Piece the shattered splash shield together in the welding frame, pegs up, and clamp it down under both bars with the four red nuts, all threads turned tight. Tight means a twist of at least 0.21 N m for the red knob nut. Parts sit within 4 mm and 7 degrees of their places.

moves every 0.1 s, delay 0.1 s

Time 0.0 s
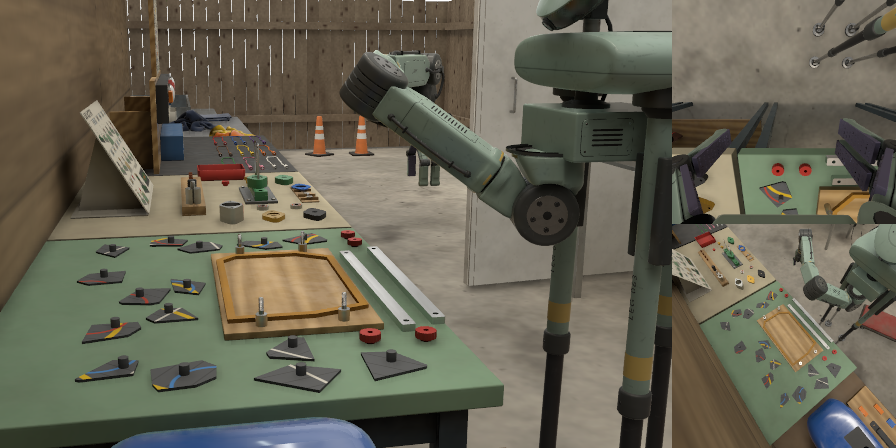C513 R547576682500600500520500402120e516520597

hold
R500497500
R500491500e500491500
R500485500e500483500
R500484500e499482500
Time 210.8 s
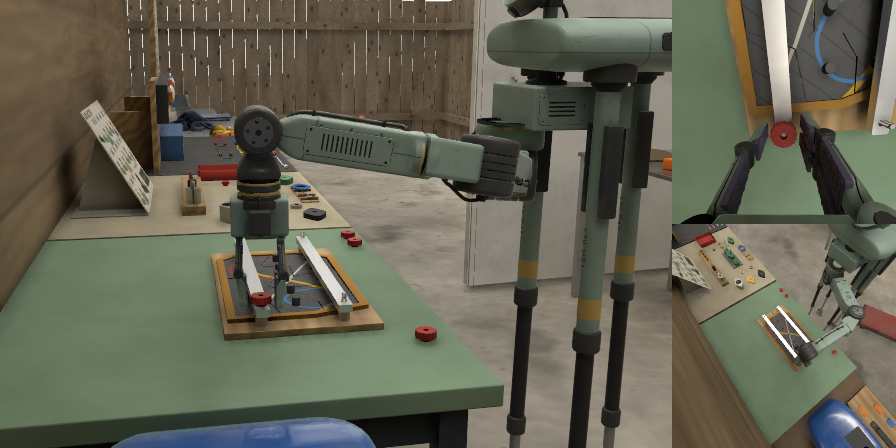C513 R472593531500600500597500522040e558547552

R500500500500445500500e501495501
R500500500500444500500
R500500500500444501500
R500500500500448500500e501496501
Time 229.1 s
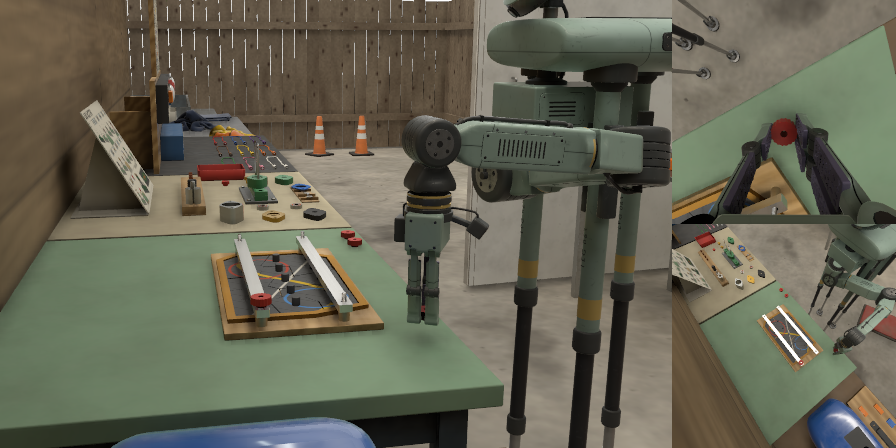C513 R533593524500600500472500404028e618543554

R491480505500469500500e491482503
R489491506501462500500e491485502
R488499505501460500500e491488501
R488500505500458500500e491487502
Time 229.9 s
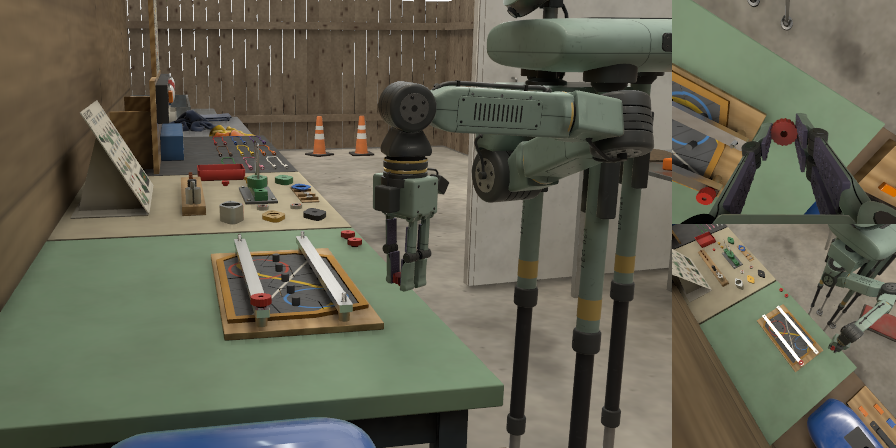C513 R524584528500600500572500431028e610532555

R489500506500458500500e491503497
R488500505500457500500e491497499
R488500505500457500500e491499498
R489500506500458500500e492503497
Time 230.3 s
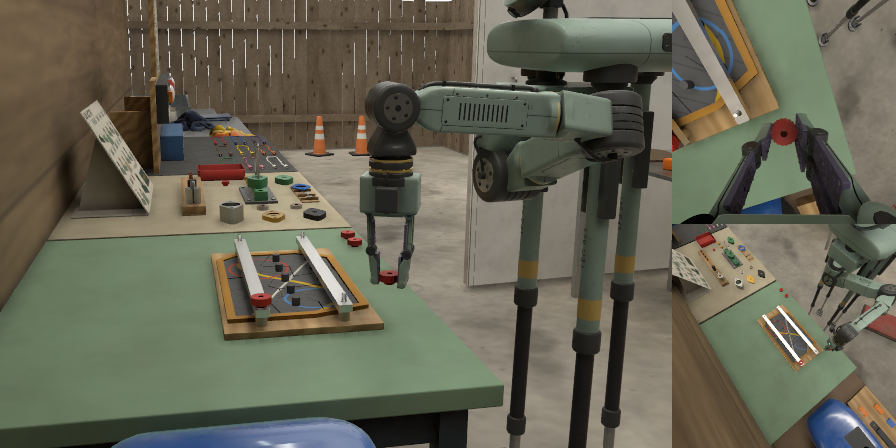C513 R519584531500600500599500488028e606531554

R488500506500458501500
R488500506500457500500e491503497
R489500506500457500500e490503497
R489500505500458500500e490495500
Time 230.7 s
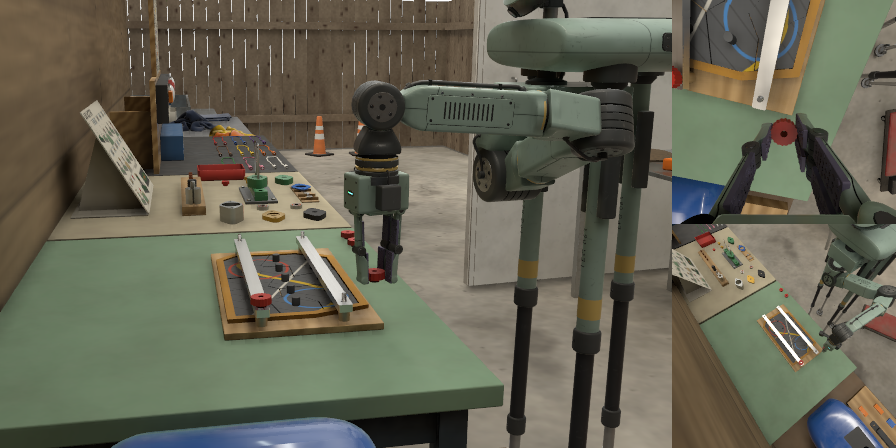C513 R514584533500600500586500550028e602532553

R489500505500460500500e492489503
R489500505500461500500e491491502
R491501504500468500500e493503498
R495502503500480500500e496509496
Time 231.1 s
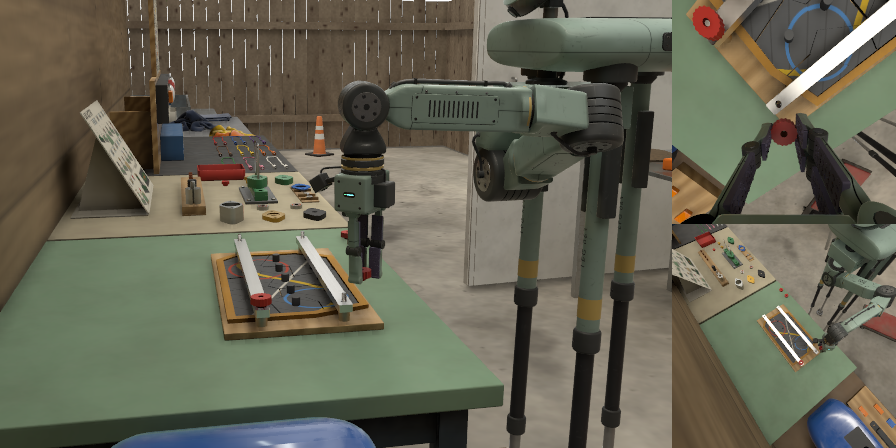C513 R509584536500600500541500591028e598529553

R498504502500489500500e499507497
R499507500
R500507500
R500504500
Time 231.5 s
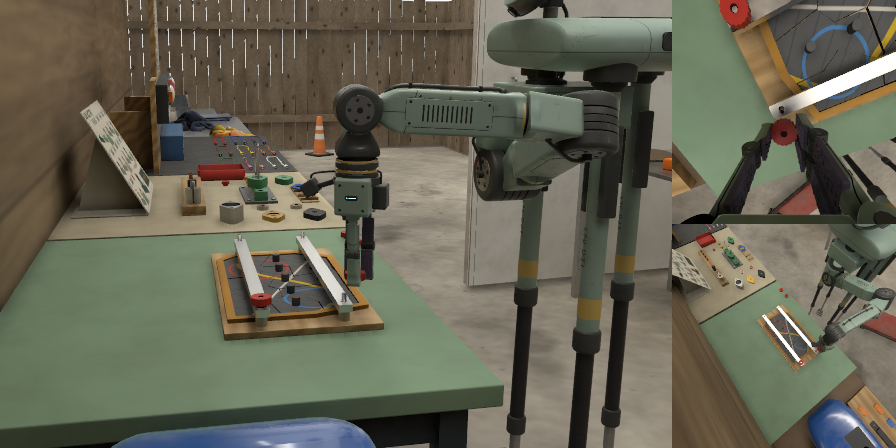C513 R508586536500600500522500598028e596532552

hold
hold
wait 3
R500501500
hold
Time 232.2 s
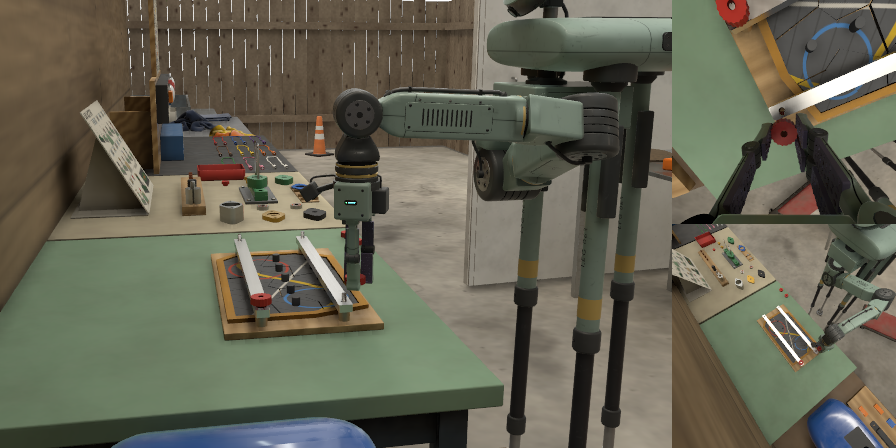C513 R508587536500600500522500598028e596533552

hold
hold
R498501500
R495502501
R492503501
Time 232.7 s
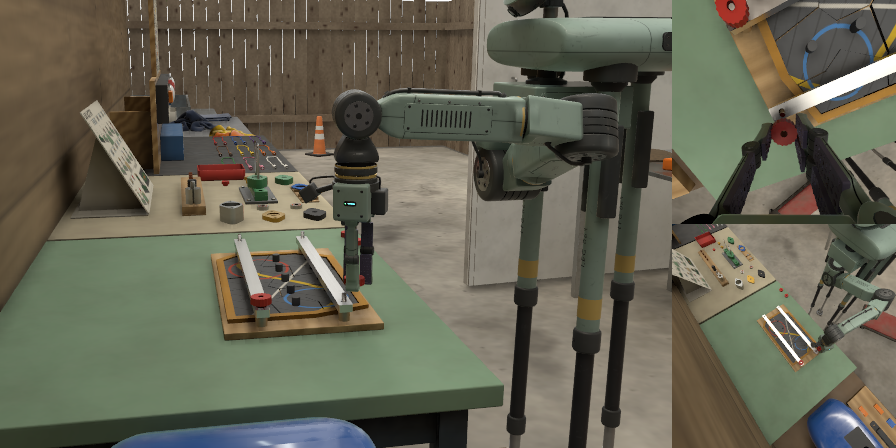C513 R507587536500600500522500598028e596533552

R491503501
R493503501
R496503500
R498503500
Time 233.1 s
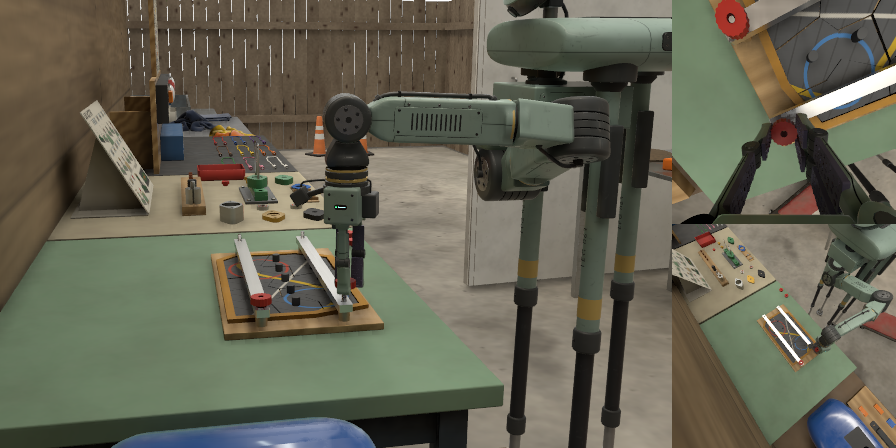C513 R504589537500600500522500598028e593534551

R499504500
R500504500
R500503500
hold
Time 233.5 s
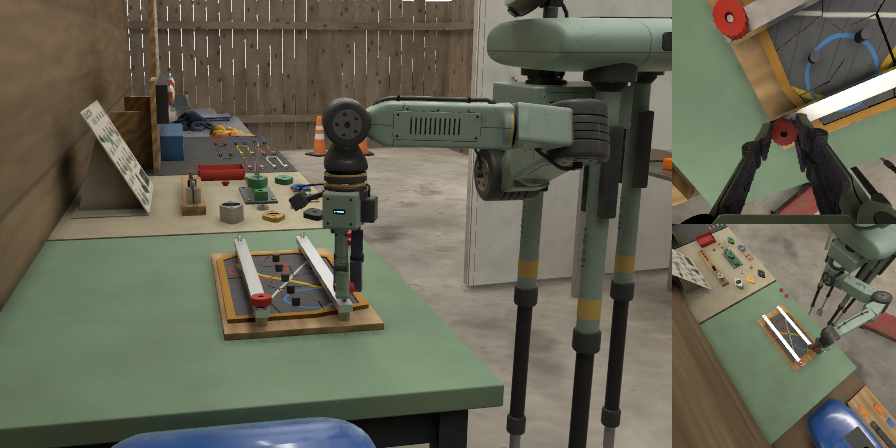C513 R504591537500600500522500598028e593535551

hold
hold
R500502500500511500500
R500504500500525500500e501506498
R499504500500539500500e500507498
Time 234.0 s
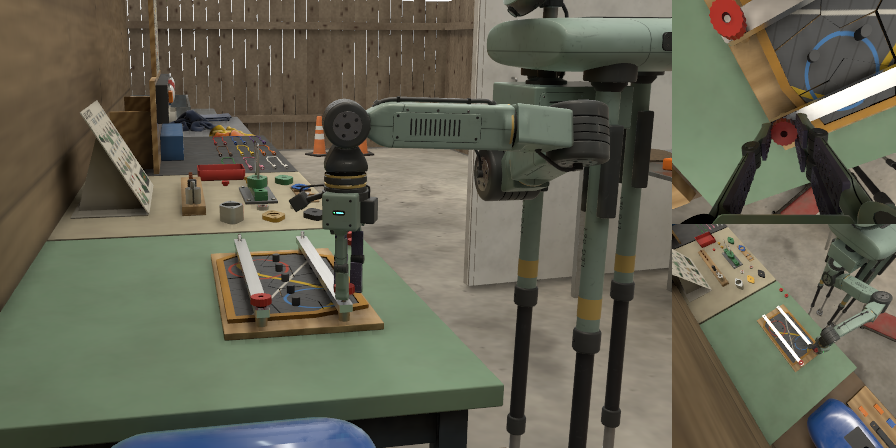C513 R504591537500600500528500596028e593536551

R499503500500550500500e500511497
R499502500500555500500
R499502500500556500500e499513496
R499502501500556500500
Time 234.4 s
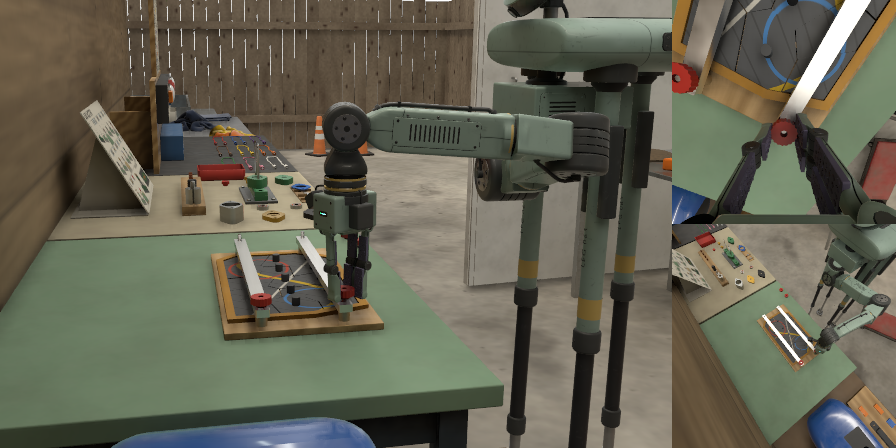C513 R504592536500600500583500556028e592540549

R499502501500556500500e498512497
R499502501500555500500
R499502501500555500500e499509498
R500502502500556500500
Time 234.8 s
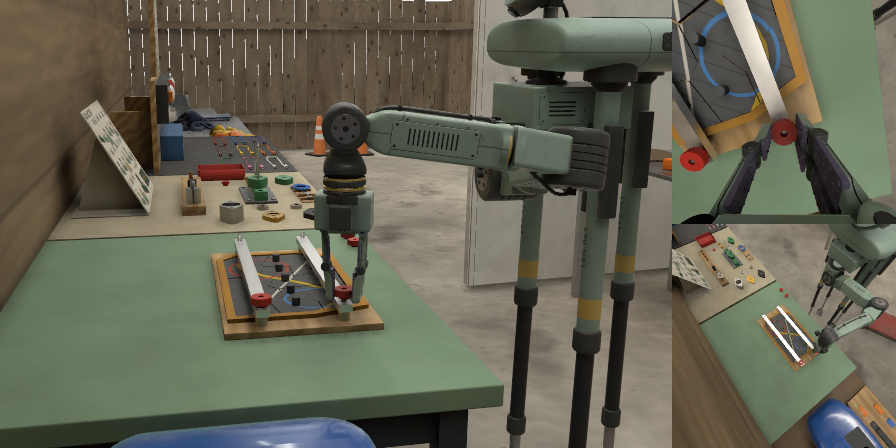C513 R503592536500600500597500475028e592545548

R500502502500555500500e498509498
R500502502500556500500
R500502502500556500500e501507499
R501502502500556500500e500500500
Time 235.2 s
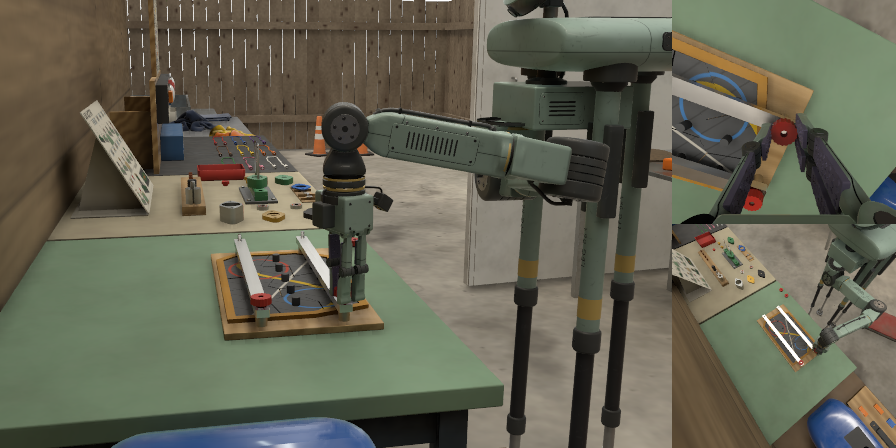C513 R503592537500600500546500411028e591549547

R501502502500556500500e502494501
R501502502500556500500e502495501
R502502502500557499500
R502502501500557499500e501508499
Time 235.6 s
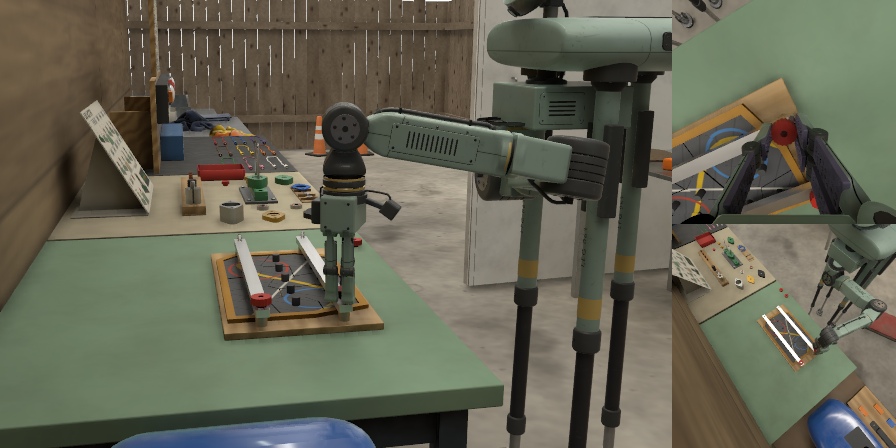C513 R503592537500600500465500406028e591548547

R502502501500556500500e502500500
R502502501500555500500e502494501
R502502501500556499500e501499500
R502502500500556500500e501506499
